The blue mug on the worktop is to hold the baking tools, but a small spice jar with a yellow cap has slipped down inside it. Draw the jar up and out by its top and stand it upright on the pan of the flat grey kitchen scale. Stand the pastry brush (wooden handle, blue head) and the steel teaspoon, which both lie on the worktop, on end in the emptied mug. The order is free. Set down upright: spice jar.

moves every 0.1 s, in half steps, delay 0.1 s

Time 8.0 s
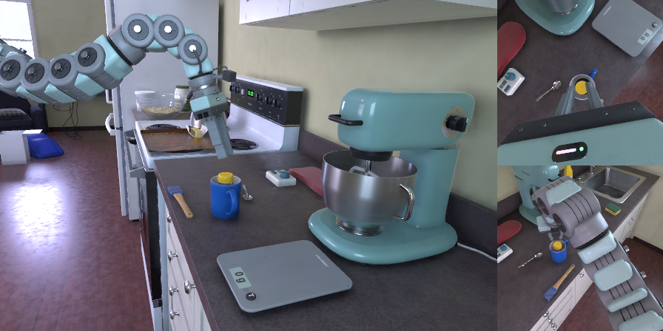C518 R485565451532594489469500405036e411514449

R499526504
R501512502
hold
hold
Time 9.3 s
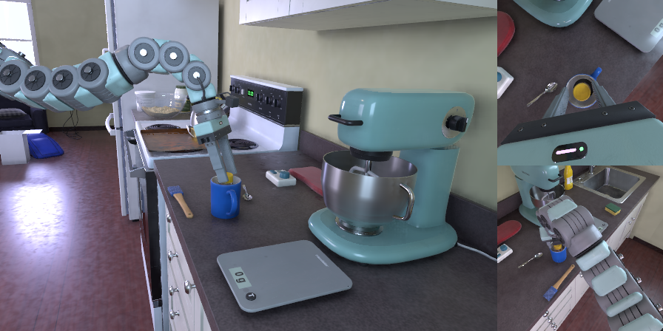C518 R488576451532594489470500405050e411519451

R500500500500500500460
R500500500500500500460
R500500500500500500460
hold
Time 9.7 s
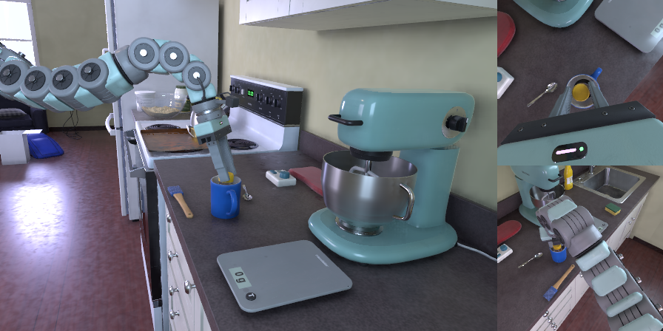C518 R488576451532594489470500405038e411519451

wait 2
R498492501
R498480501
R500456500
R500432500
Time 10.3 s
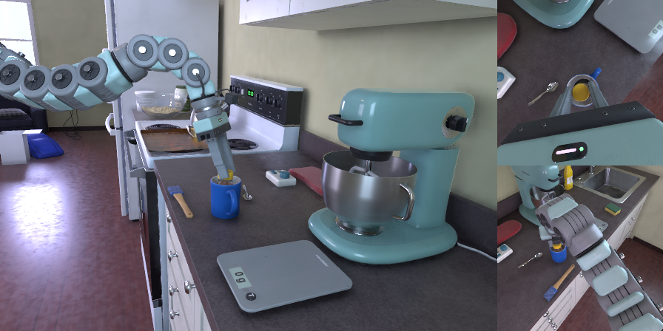C518 R488571451533594489470500405038e411516450

R497412499
R497406499501500502500
R500420500
R500444500
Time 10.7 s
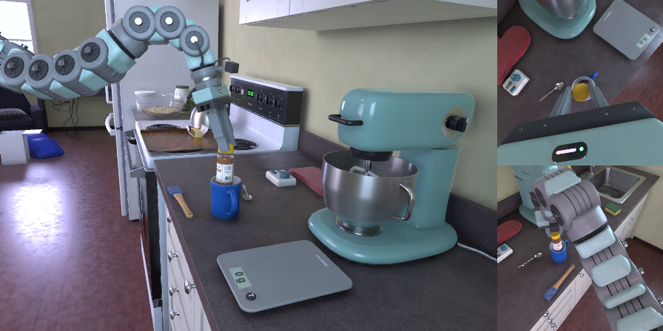C518 R487553451533594490470500405038e414505452

R500472500
R500488500
hold
hold
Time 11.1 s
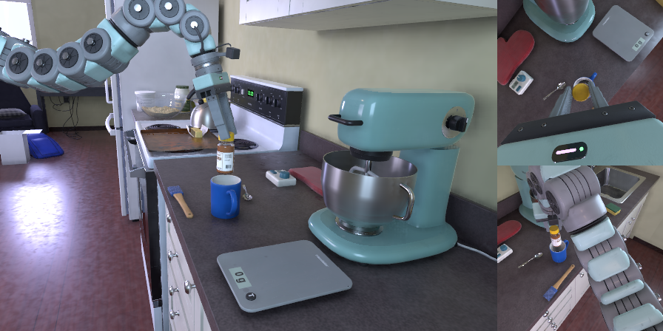C518 R487549451532594490470500405038e414502453

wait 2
B500499500
B501497500
B502495500
B502494501
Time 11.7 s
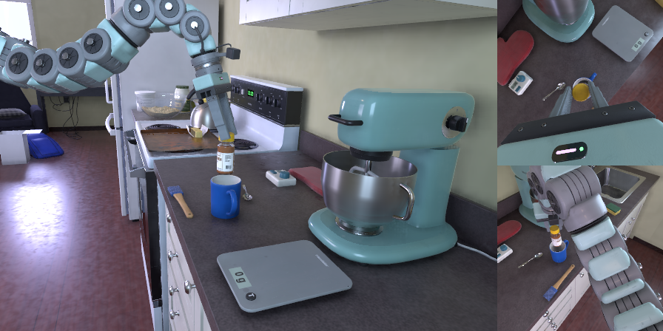C518 R488549450532594490470500405038e415502452

B502493501
B502492501
B502491501
B503491501
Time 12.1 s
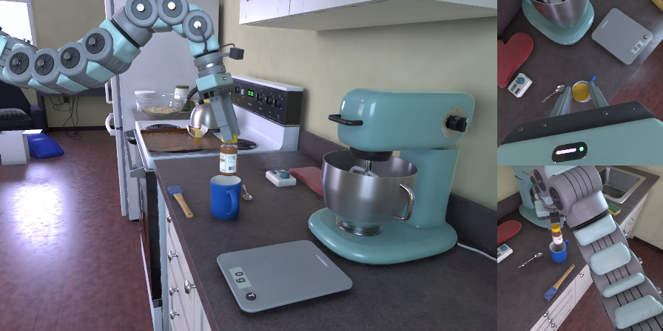C518 R490549448532594490470500405038e417502449

B503491500
B503491500
B503491501
B503491501
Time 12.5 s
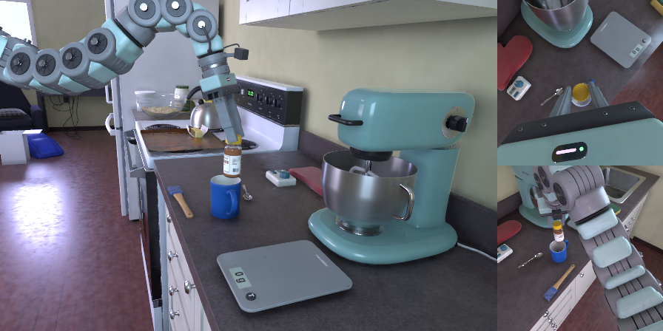C518 R493549445532594490470500405038e420502446

B502491501
B502492501
B502494501
B501495500
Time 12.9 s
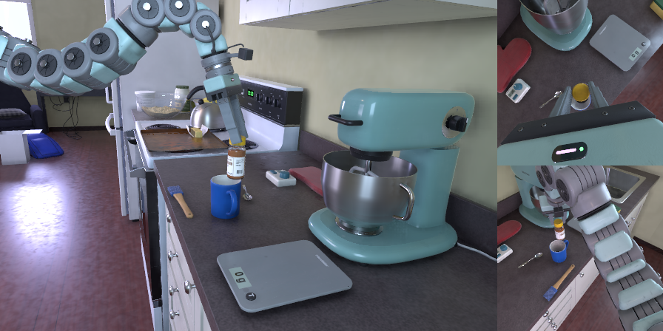C518 R495549442532594490471500404038e422502444

R500500500 B501496500
B501497500
hold
hold
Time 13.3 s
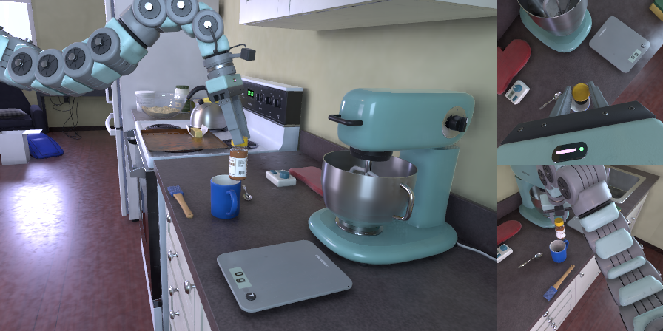C518 R496550441532594490470500404038e423502443

B500499500
B501497500
B502495501
B502493501
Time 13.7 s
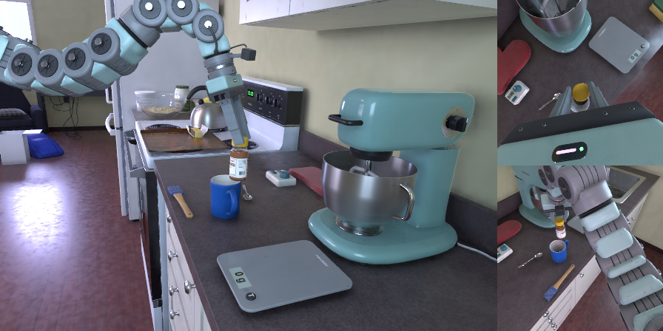C518 R496550440532594490471500404038e424502442

B502492501
B502492500
B503492500
B503491501
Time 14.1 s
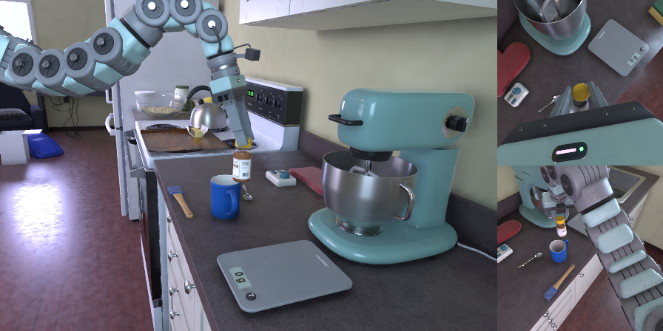C518 R499550438532594490471500404038e426502439

B503490501
B503490501
B502491501
B502492501
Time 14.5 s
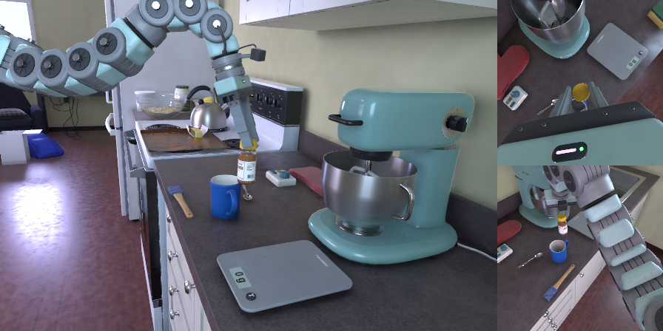C518 R501550435533594490471500404038e429502436

B503492501
B503492501
B502493500
B501495500
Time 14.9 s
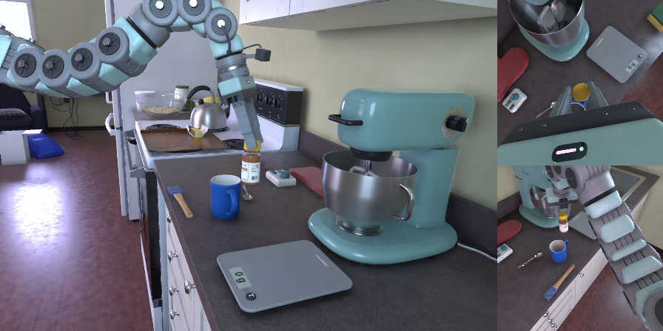C518 R504550432533594490471500404038e431502433

B501496500
hold
hold
B500499500
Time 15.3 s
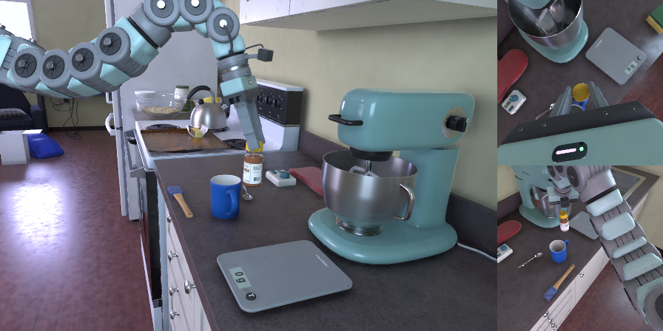C518 R504550431533594490471500404038e431502432

B501497501
B501495501
B502494500
B502493500
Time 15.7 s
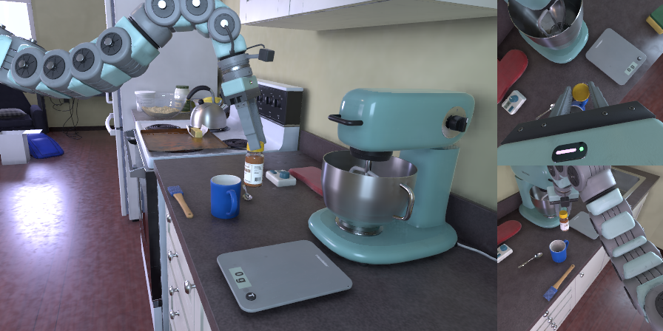C518 R505550430533594490471500404038e433502431

B502492501
B503491501
B503491501
B503491501
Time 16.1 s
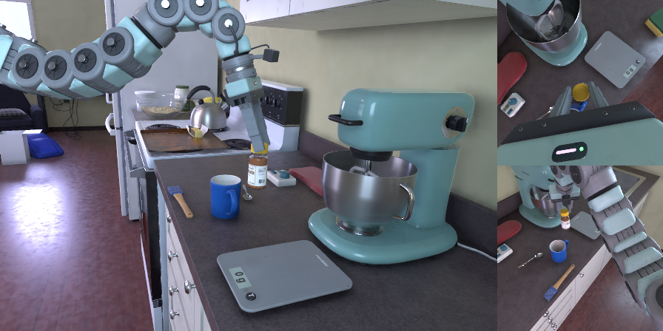C518 R508550428533594490472500404038e435502428

B502492501
B502493500
B502494500
B501495500
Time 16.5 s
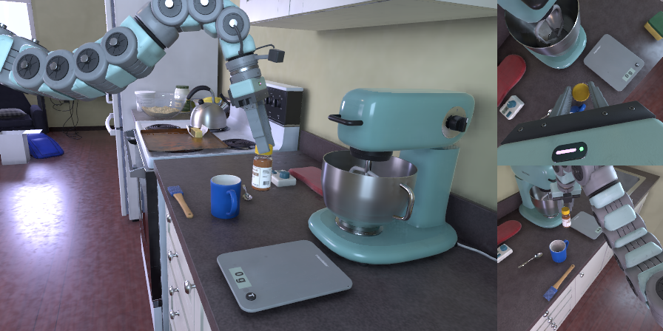C518 R510550425533594490472500404038e437502426

hold
hold
hold
hold
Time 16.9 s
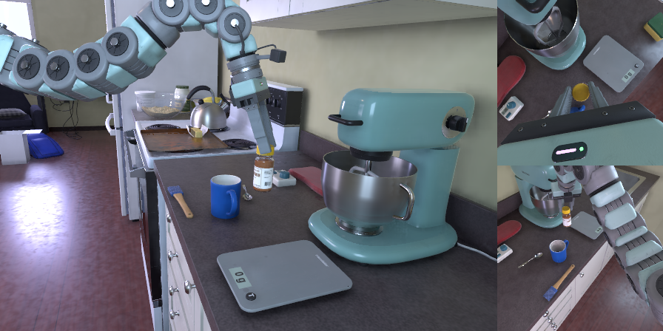C518 R510550425533594490472500404038e437502425

R506500481e499492498
R512500457500498500500e501484491
R519504429500494500500e506486470
R524510408499490498500
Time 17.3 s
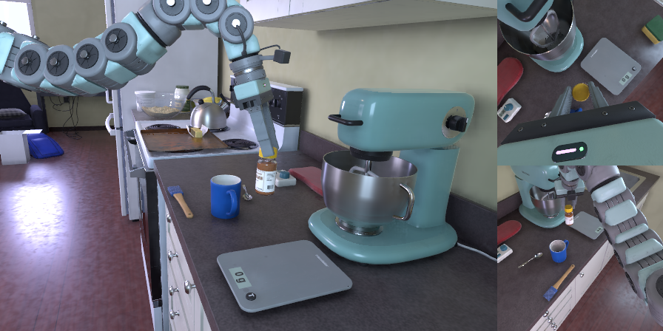C518 R513550416532594491474500403038e438500423

R524522396499490498500
R526532395499488498500
R526546406499488498500
R521558416500488500500
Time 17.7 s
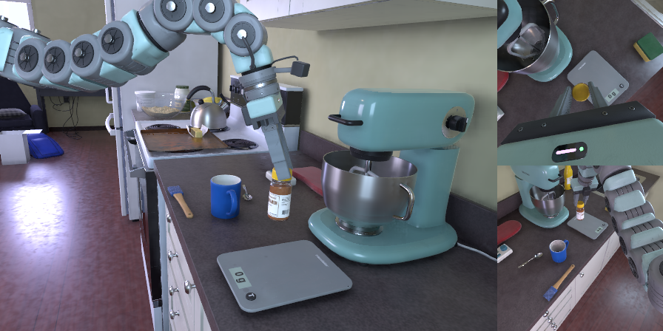C518 R519557395533594494482500402038e442501410

R516558443
R511552464499496498500
R506538487
R501522491
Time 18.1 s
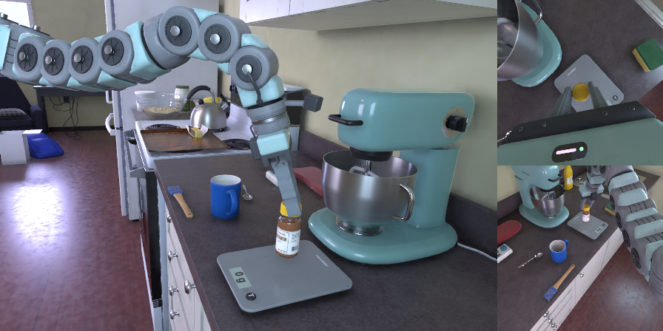C518 R521569387533594496487500401038e444505404

R501508497
hold
R500500500
hold
hold
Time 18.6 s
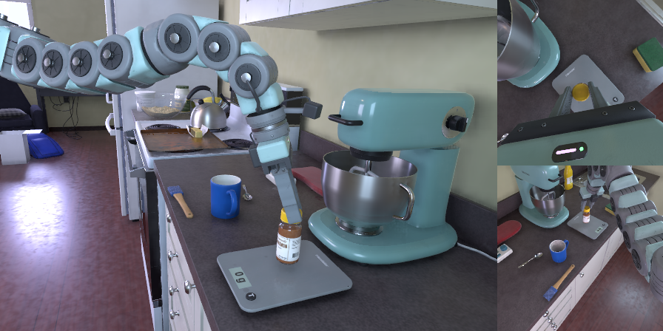C518 R521570386534594496487500401038e444506404

R500508500
R500516500
R500518500
R500514500500500500520
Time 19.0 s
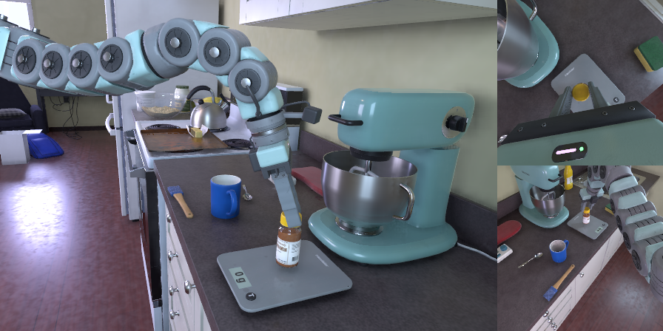C518 R522572386534594496486500401038e444507404

R500508500
hold
hold
hold
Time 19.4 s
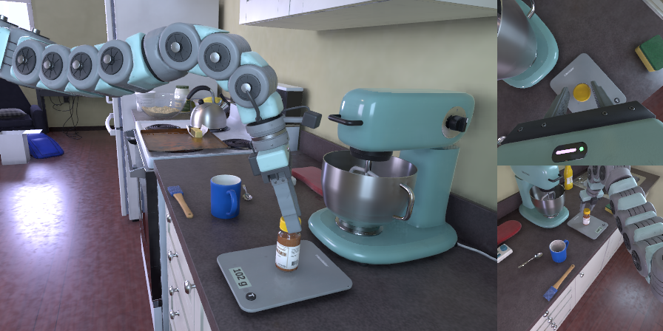C518 R522573386534594496486500401058e444508404

hold
hold
hold
R496492499
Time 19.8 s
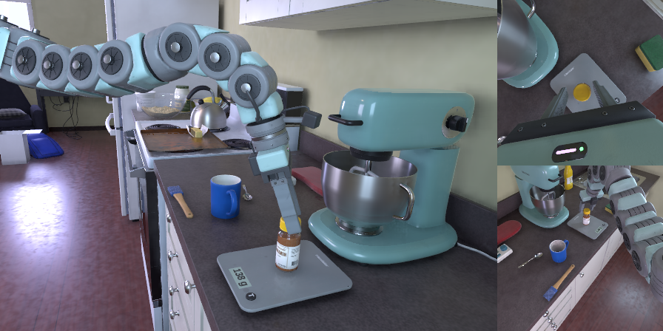C518 R522573386534594496486500401058e444508404

R492480503498498501500
R488466519496492501500
R483454540496484501482
R481462571494466502500
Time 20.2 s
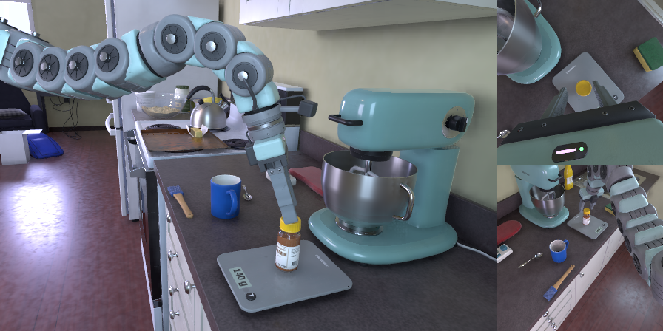C518 R519567391534594496493498400058e441507404

R478480593495450504500
R475496609496442506500e484504527
R478500616495440504500
R477506625495442504500e498510541
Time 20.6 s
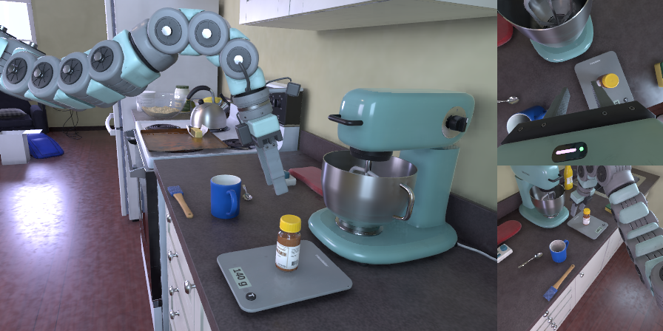C518 R513564413532595505533494406042e438510409

R478510623494446502500e497508552
R481516632496448501500e498512558
R480524628496450501500e498512565
R483530623496450499500e502514570
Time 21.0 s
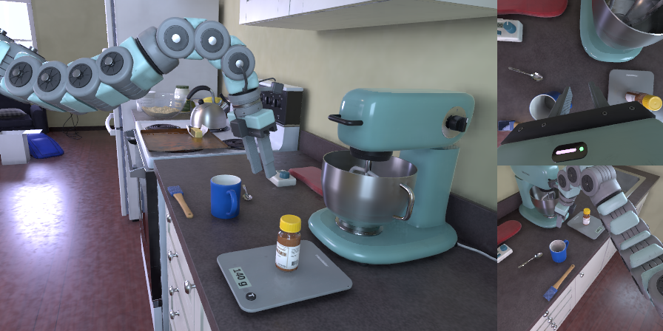C518 R508568440527595512566491426040e437512421

R485530624496450499500
R483532623496450499500
R480534622495448498500
R482540615495444498500
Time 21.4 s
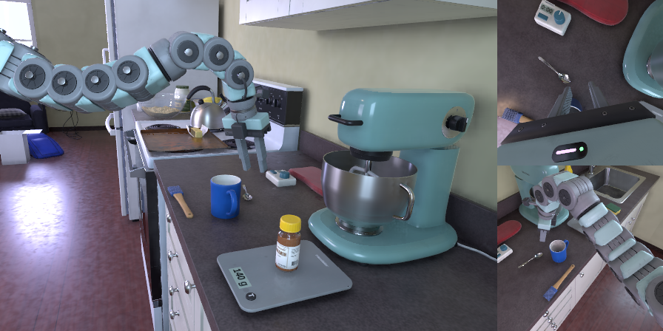C518 R504575467522596518589488457040e437517437

R485544607497442499500
R488550596497442499500
R489552581497446497500
R491554557497460499500
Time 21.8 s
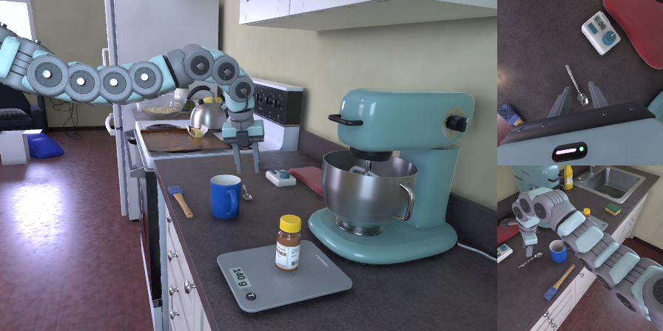C518 R500586488513596523599487499040e439517452

R496554531499478498500
R500538513499490498500
R500520500
R501506497502502499500
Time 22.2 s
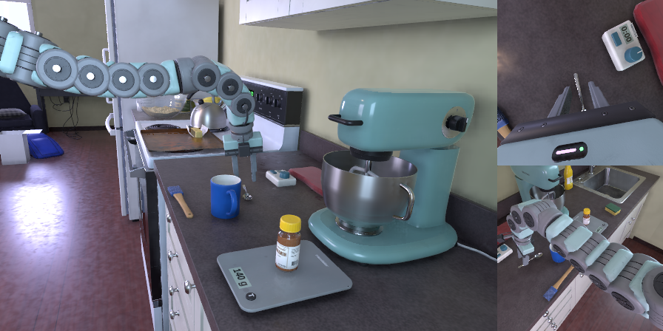C518 R500594493511597523598486511040e440518456

hold
hold
hold
R501512502500500500482
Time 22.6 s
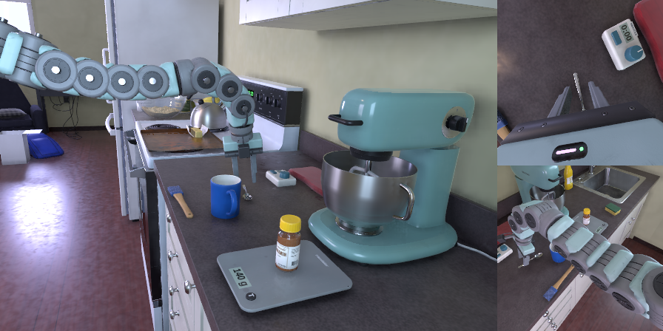C518 R499595492511596524599486510040e440519456

R499526503
R497526503500502500500
R496522501
R498512501
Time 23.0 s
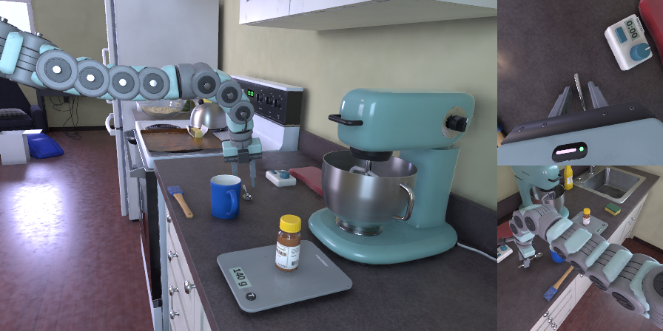C518 R499600493511596524599486509029e440520456

hold
R502500499500500500478
hold
hold
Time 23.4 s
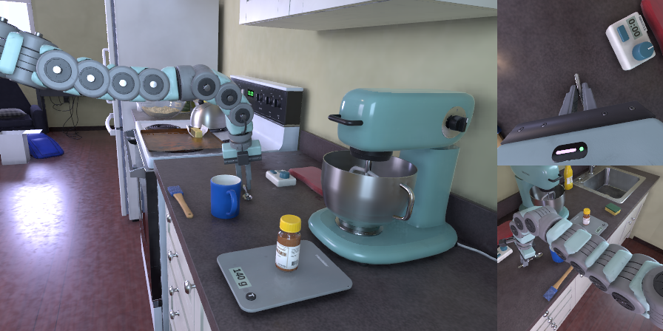C518 R499600493511596524599486509007e440520457

hold
hold
hold
R500482500
R500462500
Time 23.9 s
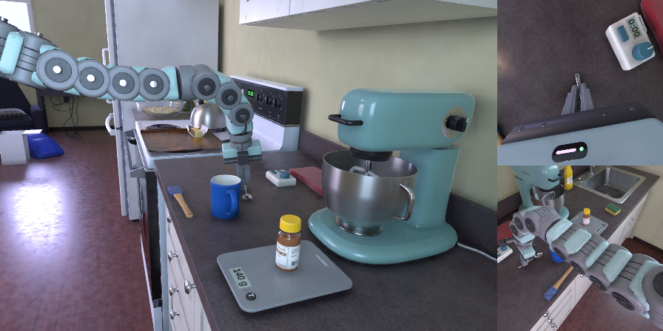C518 R499599493511597524599486509006e439520456

R500452500
R501454502
R498474501
hold
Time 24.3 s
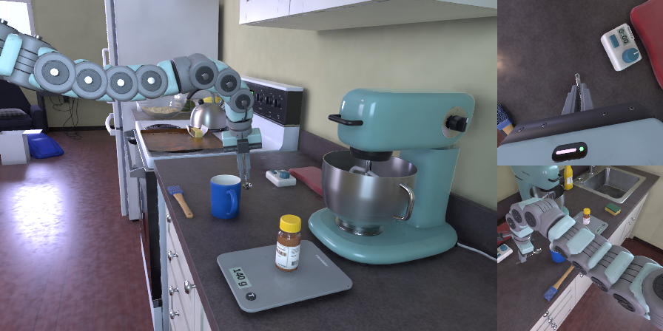C518 R499590493511596524599486509006e439518455

R500498500
hold
R500496500
R501478497503502501500
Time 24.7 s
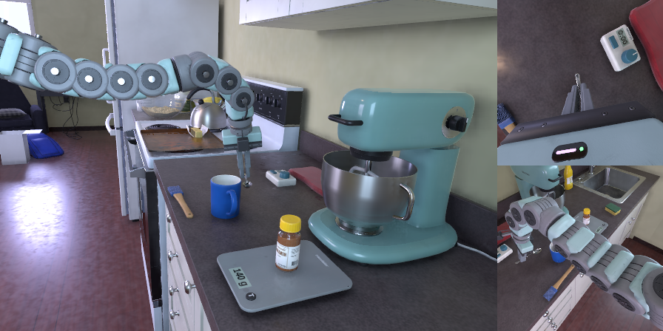C518 R499590493511597524599486509006e439518455

R502456493509508501500
R504428482524520502500e499498437
R502410470537530504500e497506397
R500400460543536502500e491522367
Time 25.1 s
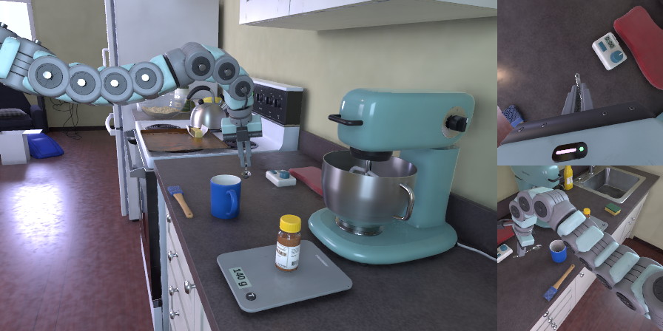C518 R499575489515592537599487493006e439518442

R495402455546536498500e483530357
R491414452547536496500
R494424447546538492500
R492432448545540488500
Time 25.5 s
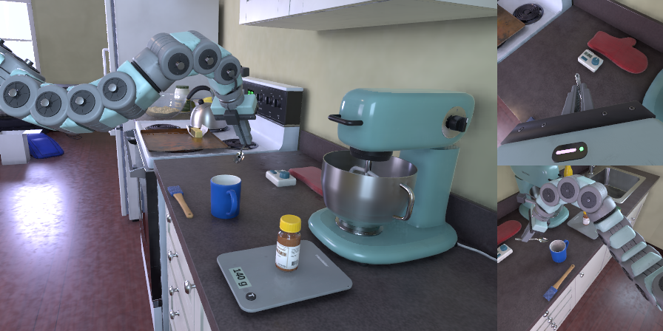C518 R499555479533576557592490461006e432525413

R487444447544540486500
R488454449543540483500
R491462450541540477500
R491474452537542474500
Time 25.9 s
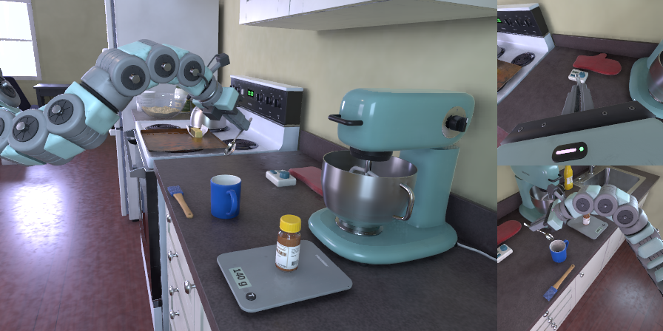C518 R496544468560552561574494433006e416536394

R493486450534542471500
R491496452529540468500
R488502455525540468500
R490508461522540467500e407608561
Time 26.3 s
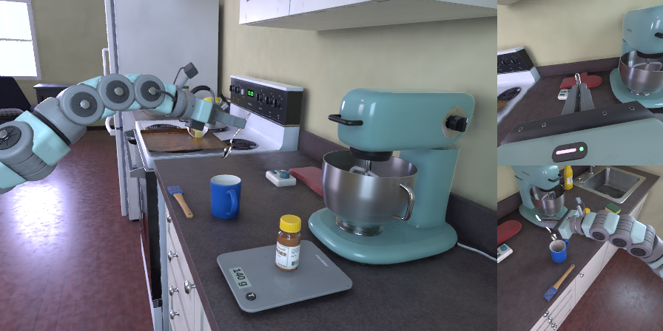C518 R495543458585525547549498413006e396550390

R492510467518538466500
R496516472512532474500
R498522482507524483500
R499518492503514490500
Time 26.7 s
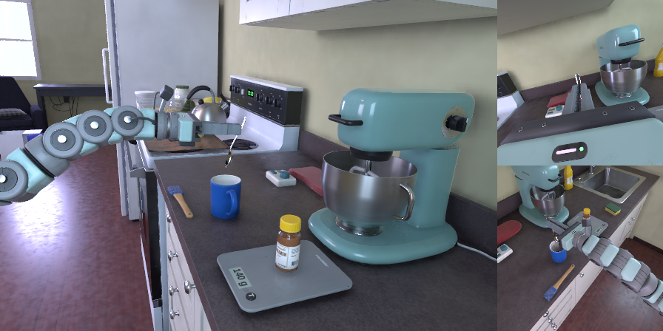C518 R494545452596504528528500404006e381568407

R499514498
hold
hold
R501516497
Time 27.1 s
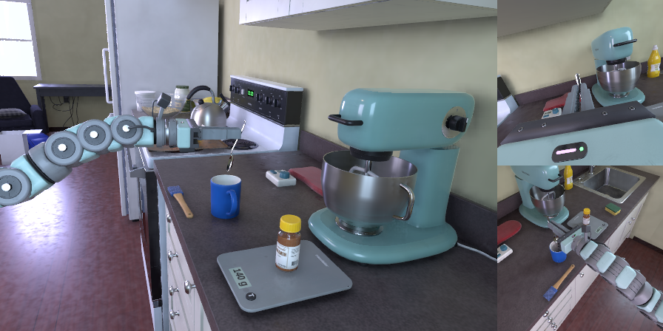C518 R494547452597503526526500403006e379570410

R505536496
R504558499
R502568499
R498578501
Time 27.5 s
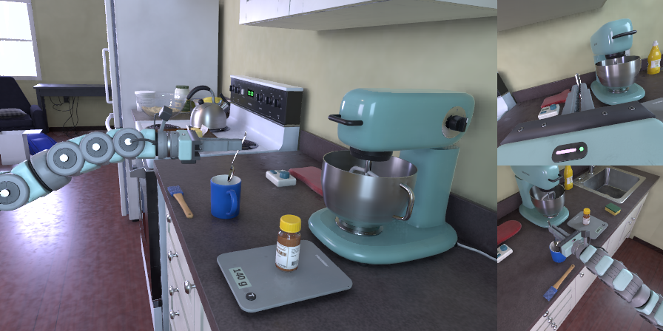C518 R495558451597503525525500403006e375575412

R496572501
R497560503
R500544500
R502524499
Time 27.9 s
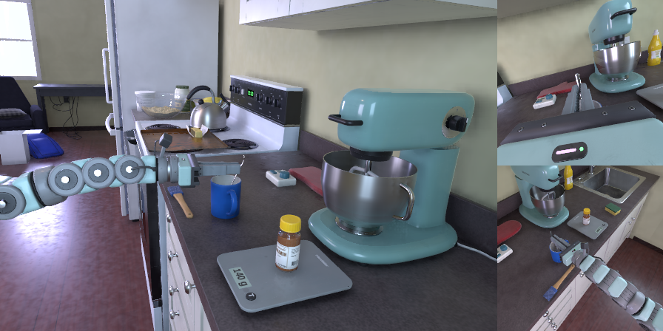C518 R494571452597502526526500403006e371580415

R502516499498500501533
hold
hold
hold
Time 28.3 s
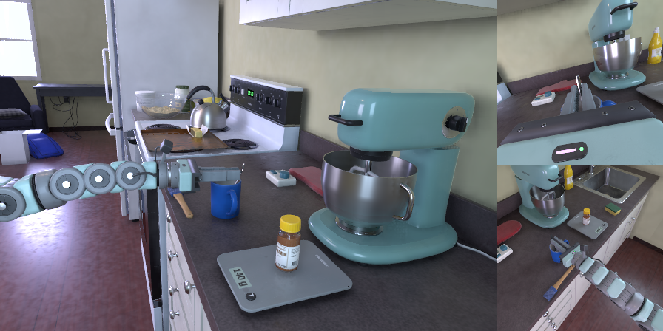C518 R495573452597503525526499403019e371580415

hold
hold
hold
hold
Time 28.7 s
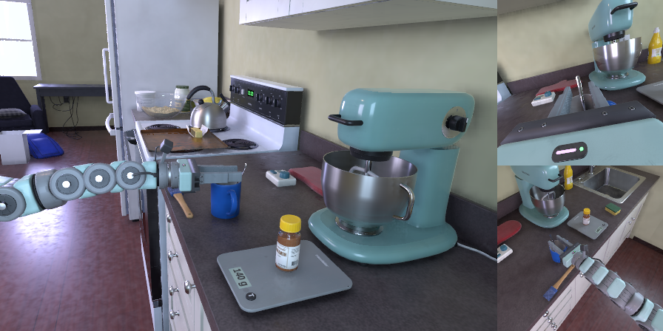C518 R495573452597503526526499403039e371580415

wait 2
R492488496
R481472494
R469454492
R463438492
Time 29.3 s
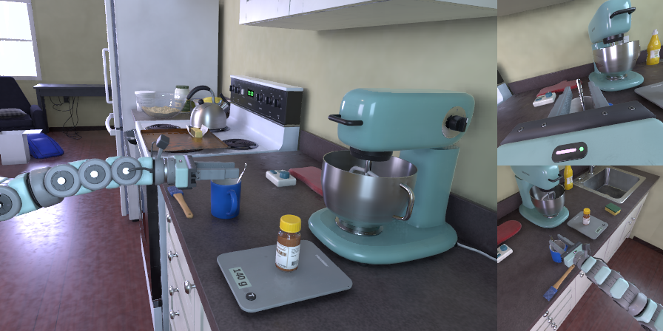C518 R491567451597503526526499403039e369579412

R465448491
R473460495
R488480496
hold
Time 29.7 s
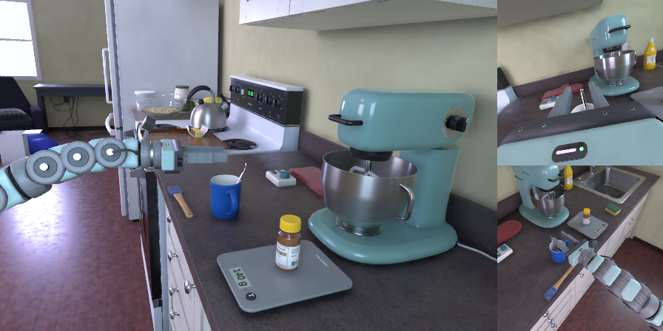C518 R485559449597503525526499403039e366576409

hold
hold
B499500500
B492503499
B479509497
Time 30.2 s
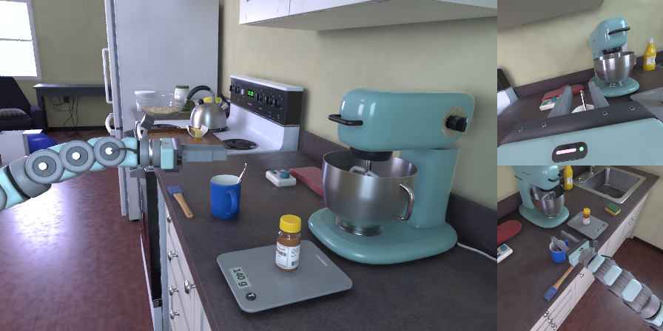C518 R484559449597503525525499403039e365576409

R496502501 B465515494
B456519493
B452520492
B453520492
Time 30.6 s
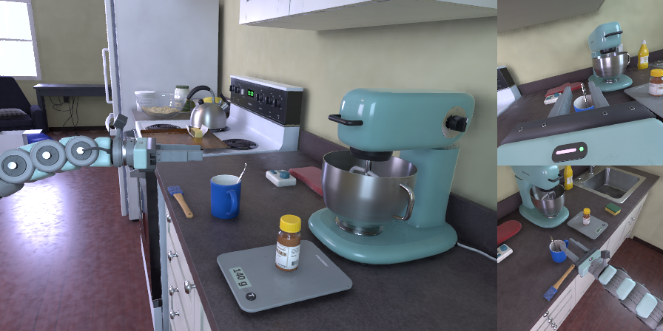C518 R465559446597503523523499403039e345576408

B459517494
B470513496
B484507497
hold
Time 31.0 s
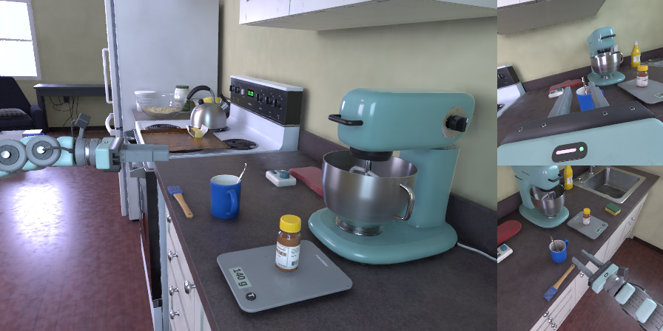C518 R450559444598503522522499402039e330576408

hold
hold
hold
hold
